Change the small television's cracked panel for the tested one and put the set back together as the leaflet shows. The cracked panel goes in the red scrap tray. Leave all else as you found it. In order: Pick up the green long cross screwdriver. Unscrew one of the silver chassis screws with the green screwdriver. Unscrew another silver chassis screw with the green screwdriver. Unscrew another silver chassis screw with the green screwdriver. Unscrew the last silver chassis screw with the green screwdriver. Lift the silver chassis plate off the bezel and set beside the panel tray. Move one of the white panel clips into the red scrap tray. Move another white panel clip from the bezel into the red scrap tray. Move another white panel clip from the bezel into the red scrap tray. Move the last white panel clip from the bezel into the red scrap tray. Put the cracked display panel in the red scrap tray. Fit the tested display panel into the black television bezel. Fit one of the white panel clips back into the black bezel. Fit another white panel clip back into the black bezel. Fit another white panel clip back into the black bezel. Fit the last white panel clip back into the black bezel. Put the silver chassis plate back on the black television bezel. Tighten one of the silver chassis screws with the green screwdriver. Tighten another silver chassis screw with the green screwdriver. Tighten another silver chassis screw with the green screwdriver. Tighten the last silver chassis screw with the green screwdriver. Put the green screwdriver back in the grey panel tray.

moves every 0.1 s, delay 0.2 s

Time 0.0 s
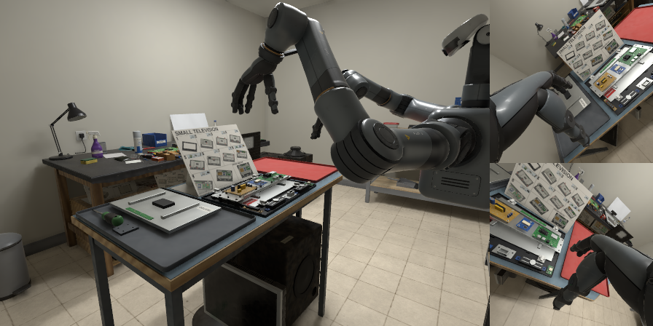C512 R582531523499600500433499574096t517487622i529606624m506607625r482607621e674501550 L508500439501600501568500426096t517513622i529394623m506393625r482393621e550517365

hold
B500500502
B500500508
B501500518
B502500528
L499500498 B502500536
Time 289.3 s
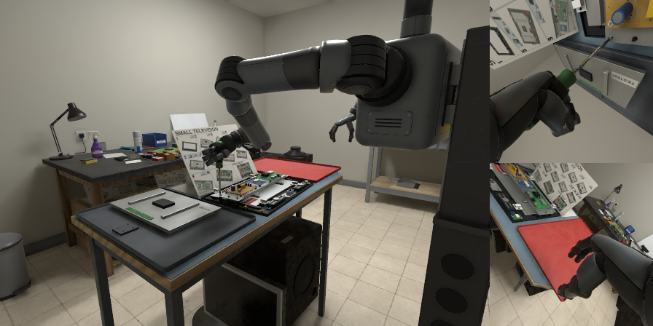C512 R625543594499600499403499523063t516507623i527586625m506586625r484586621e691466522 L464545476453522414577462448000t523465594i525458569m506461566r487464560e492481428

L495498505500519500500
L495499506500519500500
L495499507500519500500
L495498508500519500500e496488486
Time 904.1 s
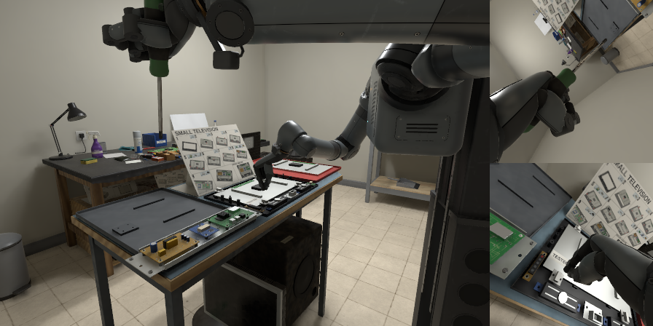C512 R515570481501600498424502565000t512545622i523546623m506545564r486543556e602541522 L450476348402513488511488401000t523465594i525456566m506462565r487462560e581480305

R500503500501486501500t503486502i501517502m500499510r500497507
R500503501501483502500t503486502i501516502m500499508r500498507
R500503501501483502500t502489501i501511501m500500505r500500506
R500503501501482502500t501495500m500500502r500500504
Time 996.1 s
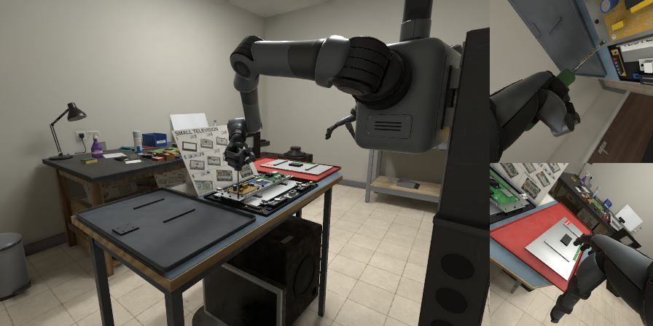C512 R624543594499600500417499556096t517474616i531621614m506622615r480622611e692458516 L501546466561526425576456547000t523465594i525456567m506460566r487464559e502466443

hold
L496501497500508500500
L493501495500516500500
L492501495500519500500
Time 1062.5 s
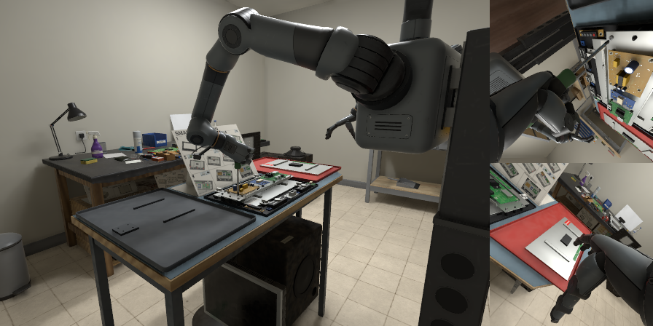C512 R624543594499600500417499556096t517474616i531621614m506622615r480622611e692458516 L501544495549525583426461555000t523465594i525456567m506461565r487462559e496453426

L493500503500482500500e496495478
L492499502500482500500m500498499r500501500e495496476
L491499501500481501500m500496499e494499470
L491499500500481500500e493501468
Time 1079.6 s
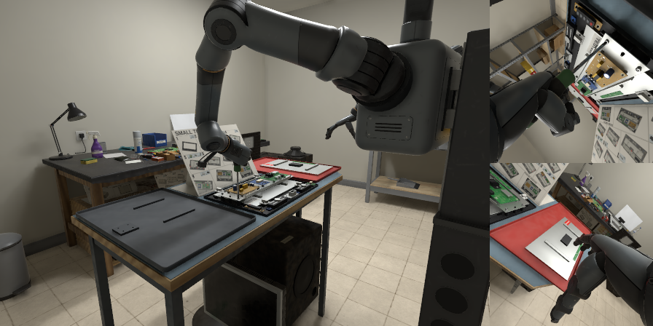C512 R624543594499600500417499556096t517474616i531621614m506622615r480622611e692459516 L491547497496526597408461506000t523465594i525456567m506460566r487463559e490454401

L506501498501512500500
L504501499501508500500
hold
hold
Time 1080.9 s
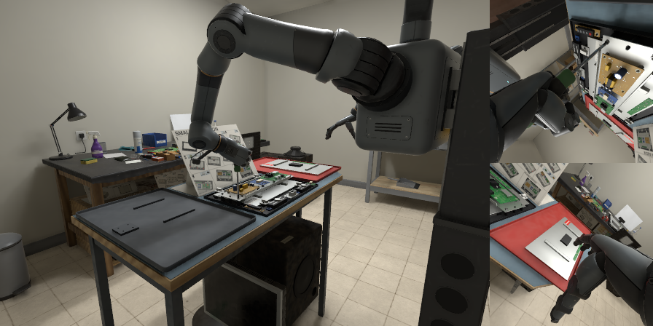C512 R624543594499600500417499556096t517474616i531621614m506622615r480622611e692459516 L497547496535526590419461543000t523465594i525456567m506460566r487463559e491457413

hold
L503501498501506499500
L505500497501511499500
L505500497501513499500
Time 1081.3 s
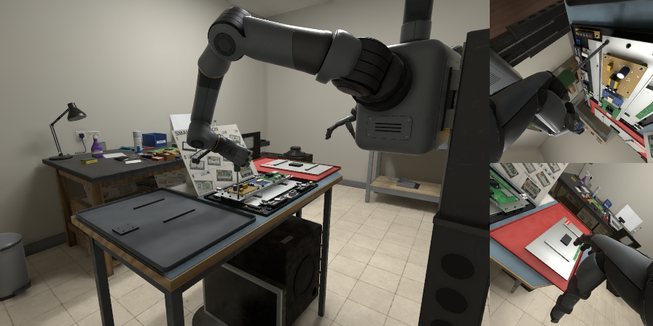C512 R624543594499600500417499556096t517474616i531621614m506622615r480622611e692459516 L499547495541526587422461549000t523465594i525456567m506460566r487463559e491458415

L505500497501514499500e504503519
L505501496501514499500e506502523
L505501496501512499500e507503520
L503501497500507500500
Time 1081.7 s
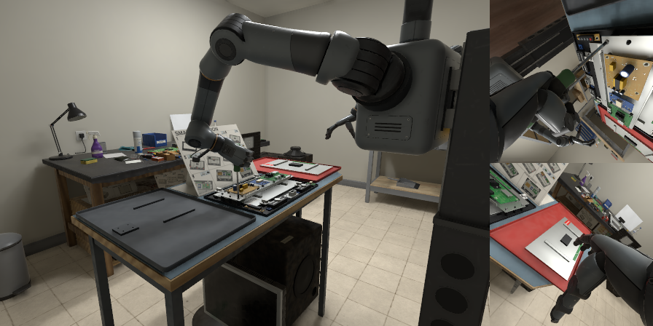C512 R624543594499600500417499556096t517474616i531621614m506622615r480622611e692459516 L501547494557525578432461562000t523465594i525456567m506460566r487463559e492459421

L502501499500503500500
hold
hold
L502501497501506499500e502503508
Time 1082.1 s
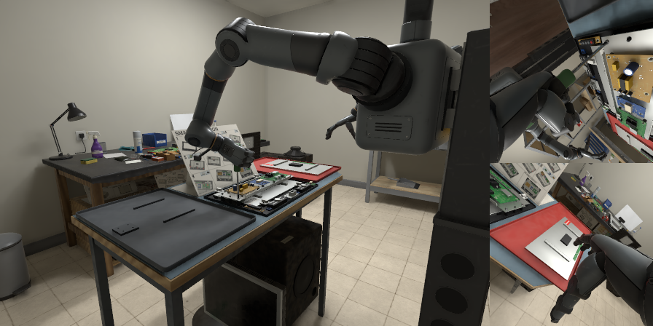C512 R625543594499600500417499556096t517474616i531621614m506622615r480622611e692459516 L503547493565526571440461570000t523465594i525456567m506460566r487463559e494460426

L505501496501511499500e506504516
L505501495500513499500e508504519
L504501495500513499500e509505520
L503501495501513499500e509506520
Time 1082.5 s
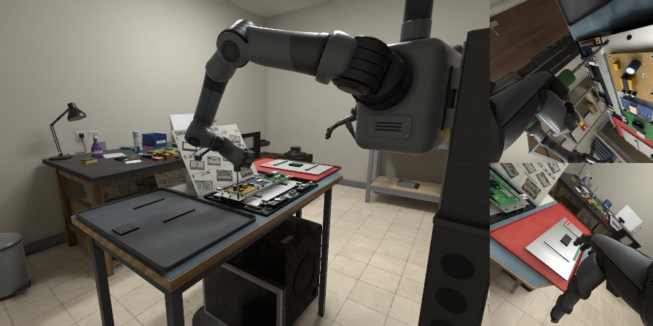C512 R624543594499600500417499556096t517474616i531621614m506622615r480622611e692459516 L504547491571525566445461574000t523465594i525456567m506460566r487463559e495460430

L503501495501512499500e509506518
L502501496500508499500
hold
hold
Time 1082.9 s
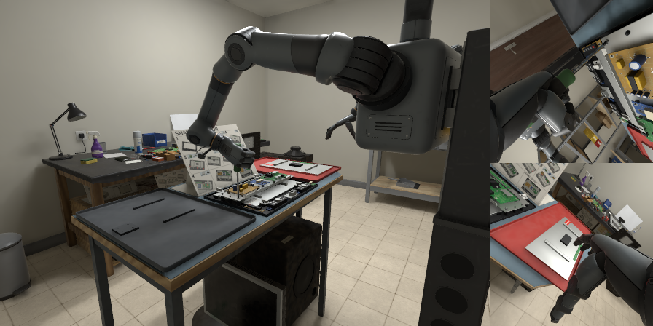C512 R624543594499600500417499556096t517474616i531621614m506622615r480622611e692459516 L506547489582526551460461583000t523465594i525456567m506460566r487463559e500461438

hold
L501499500501499500500
L502496501501498501500
L501494501
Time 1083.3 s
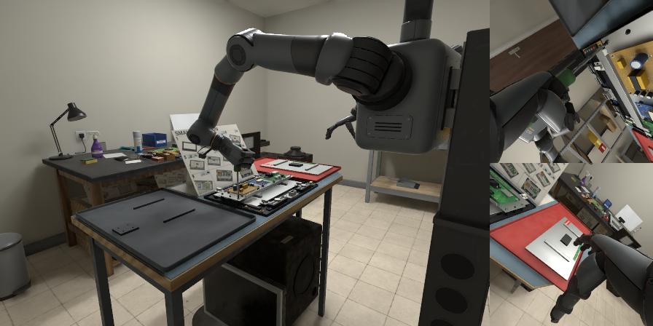C512 R624543594499600500417499556096t517474616i531621614m506622615r480622611e692459516 L506547488583526549463461584000t523465594i525456567m506460566r487463559e500462439

L500493501500497500500
L498495503500490500500
L496497506500484500500
L495498507500482500500
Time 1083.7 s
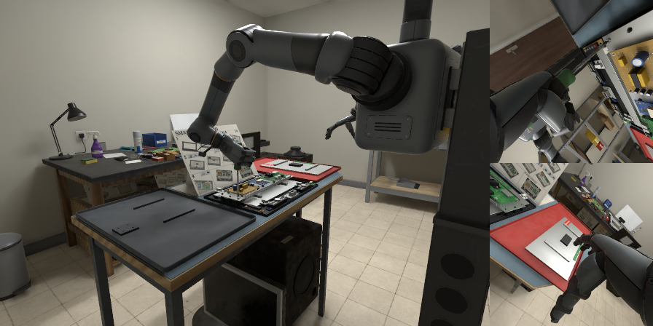C512 R624543594499600500417499556096t517474616i531621614m506622615r480622611e692459516 L506545489581527552460461583000t523465594i525456567m506460566r487462559e500459437

L494498507500481500500
L494499506500481500500
L493500505500481500500
L493500505500481500500
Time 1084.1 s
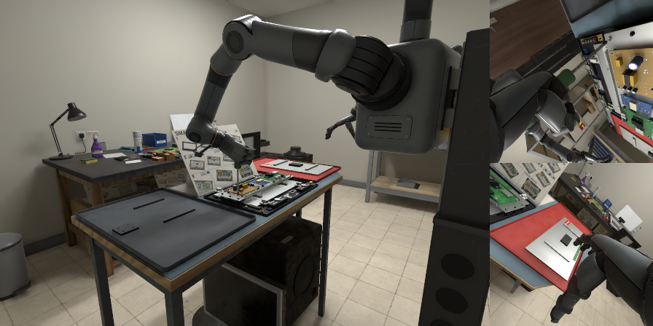C512 R624543594499600500417499556096t517474616i531621614m506622615r480622611e692459516 L503544493565526571440461570000t523465594i525456567m506460566r487462559e498455432

L493500504500481500500
L493500503500482500500
L493500503499482500500
L493500502499481500500e495494477
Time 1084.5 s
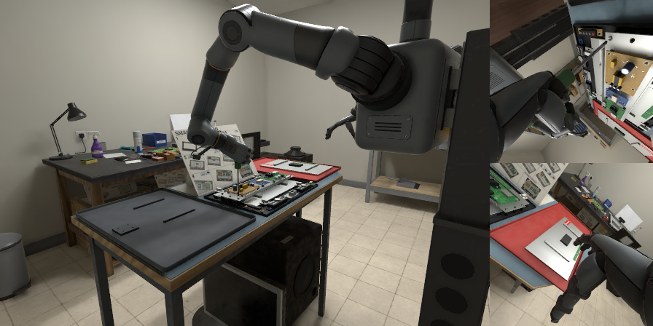C512 R624543594499600500417499556096t517474616i531621614m506622615r480622611e692459516 L499544496542526587422461549000t523465594i525456567m506460566r487462559e496451425

L493500502500481501500e495495475
L492500502500481501500e494498474
L491500502500481500500e494502471
L491499500500481500500e495503470
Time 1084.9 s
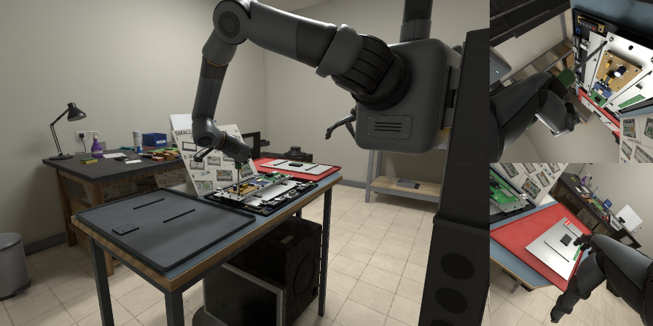C512 R624543594499600500417499556096t517474616i531621614m506622615r480622611e692459516 L495544497516526595412461526000t523465594i525456567m506460566r487462559e494449415

L491499499500482500500e497502475
L491499499500482500500e497502477
L492500498499481500500e497507474
L492500497499481500500
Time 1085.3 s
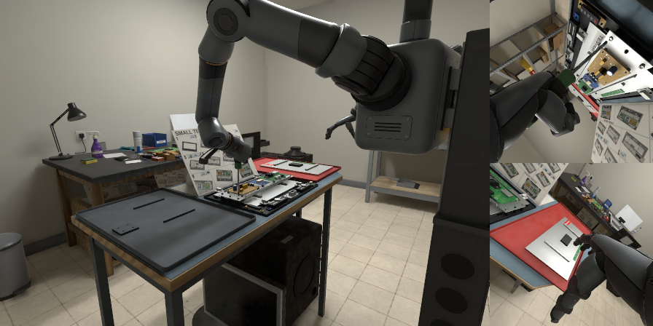C512 R624543594499600500417499556096t517474616i531621614m506622615r480622611e692459516 L490544498488526596408461500000t523465594i525456567m506460566r487462559e492449403

L492500497500481500500
L492499497501481500500
L492500496500483500500
L495500497500490500500
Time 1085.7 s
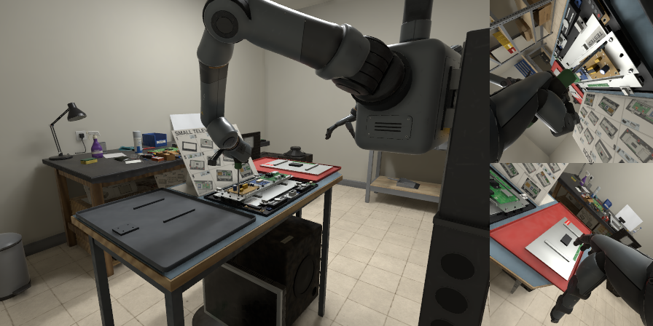C512 R624543594499600500417499556096t517474616i531621614m506622615r480622611e692459516 L485544496461526588412460473000t523465594i525456567m506460566r487462559e491453392

hold
hold
L500500501500500500500
L500500500
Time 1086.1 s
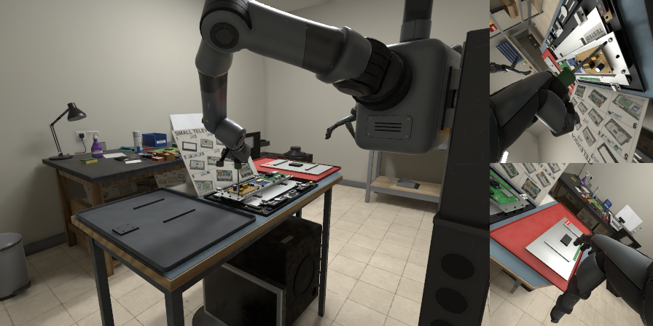C512 R624543594499600500417499556096t517474616i531621614m506622615r480622611e692459516 L482544495447526581418461459000t523465594i525456567m506460566r487462559e490458385

hold
hold
hold
L499500499500495500500
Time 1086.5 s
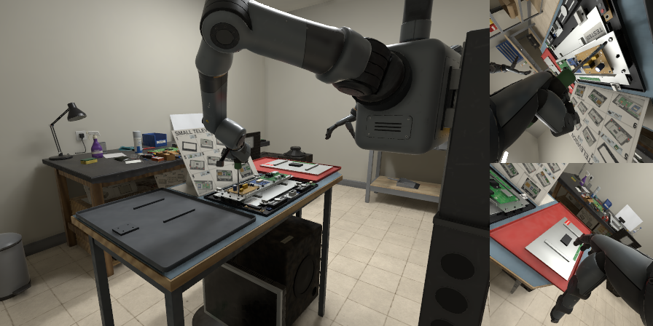C512 R624543594499600500417499556096t517474616i531621614m506622615r480622611e692459516 L482544495447526581418461459000t523465594i525456567m506460566r487462559e490458385

L498499498500490500500
L497499497500488499500e499528477
L497499496500489500500
L497500496500491500500e501519487
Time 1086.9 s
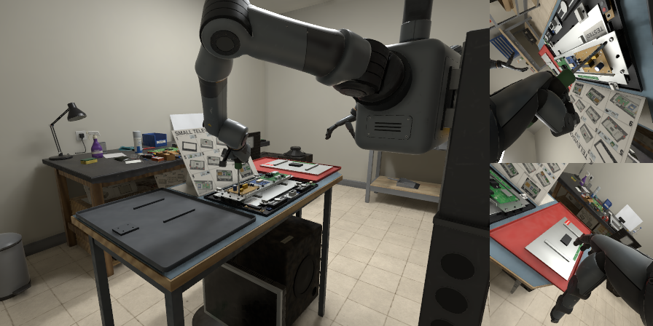C512 R624543594499600499417499556096t517474616i531621614m506622615r480622611e692459516 L482544495441526577421461453000t523465594i525456567m506460566r487462559e490463381

L496500496500491500500e501505497
L497499498501491501500
L497500497501489501500
L496501494500484500500
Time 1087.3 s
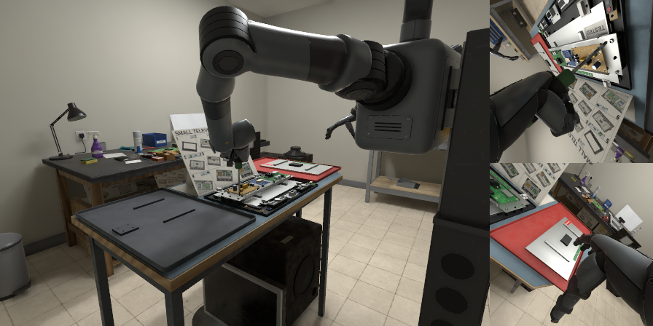C512 R624543594499600500417499556096t517474616i531621614m506622615r480622611e692459516 L479544492431528567429461442000t523465594i525456567m506460566r487462559e490470376

L494500492500481500500
L494500492500481500500m500500498r500500499
L495499492500481500500m500500497
L497498493500481501500m500500496
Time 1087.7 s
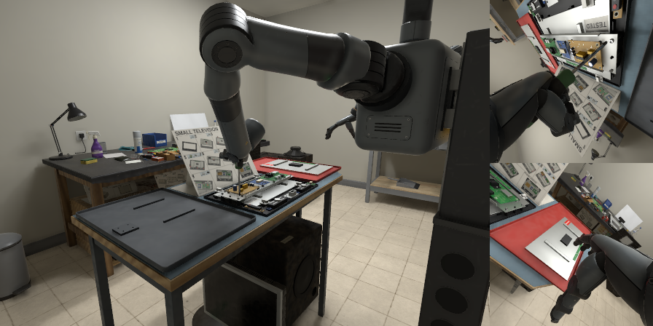C512 R624543594499600500417499556096t517474616i531621614m506622615r480622611e692459516 L477544490418527550443461427000t523465594i525456567m506460566r487462559e489468380

L498499492500480501500m500500494
L498500492500480500500m500499493e496501521
L498500492500481500500r500499500e496501522
L499499492500481500500e497503521
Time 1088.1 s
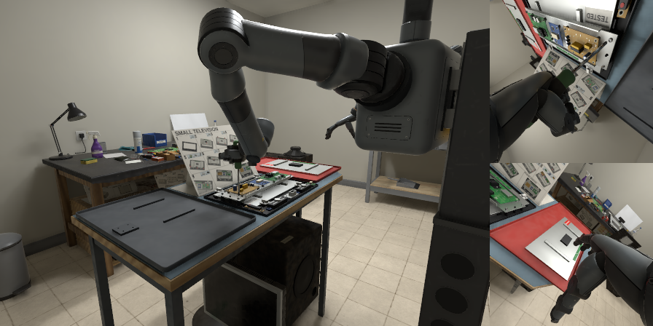C512 R624543594499600500417499556096t517474616i531621614m506622615r480622611e692459516 L475544485407526524466461414000t523465594i525456567m506460566r487463559e488468386

L499499492500480500500e498505521
L500499492501480500500e498506521
L501498492501481500500e499505521
L502500492501481500500
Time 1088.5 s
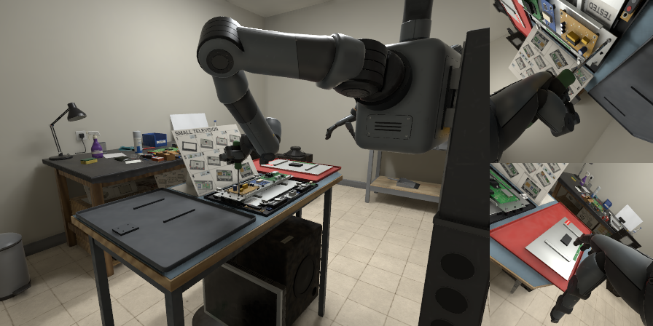C512 R624543594499600500417499556096t517474616i531621614m506622615r480622611e692459516 L474545480404527497492460409000t523465594i525456567m506460566r487463559e487469395

L502500493500481500500
L503499493500481500500
L504500493501481500500
L504502494501481500500e503504523
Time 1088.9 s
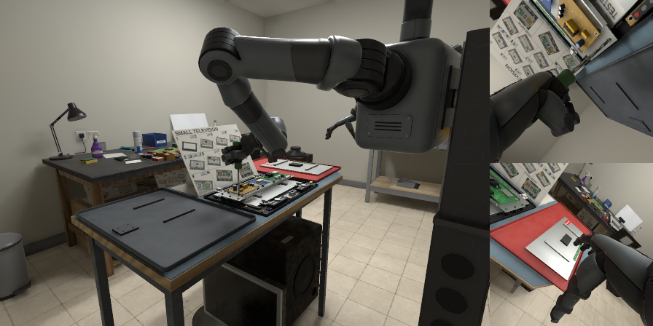C512 R624543594499600500417499556096t517474616i531621614m506622615r480622611e692458516 L474544475408526470518460410000t523465594i525456567m506460566r487463559e486472403

L503502495500482500500e503501522
L503500496500485500500
L503499496500489500500
L502499496500492500500
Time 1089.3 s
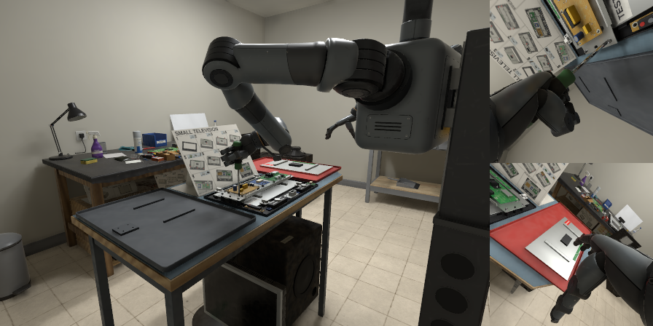C512 R624543594499600500417499556096t517474616i531621614m506622615r480622611e692458516 L476545471421526445543460419000t523465594i525456567m506461566r487463559e487474412

L502499497500495500500
hold
hold
hold
